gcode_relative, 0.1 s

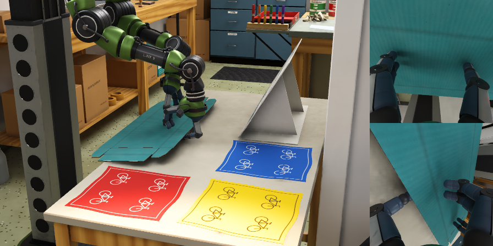R 472 -151 20, -54 9 -84, -83 14 55, 43, tips 0 -31 130, 12 29 130, -12 29 130. L 408 -10 33, 0 2 -100, 1 -100 -2, 126, tips 0 75 145, 12 -74 147, -12 -74 146. Base. Camera 1026 -1644 621, -31 89 -34, 95 33 -1

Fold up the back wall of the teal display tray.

T1 G91 G1 X0.0 Y0.0 Z0.0 A0.0 B0.0 C0.0 S43.5
T2 G91 G1 X0.6 Y-0.4 Z-2.7
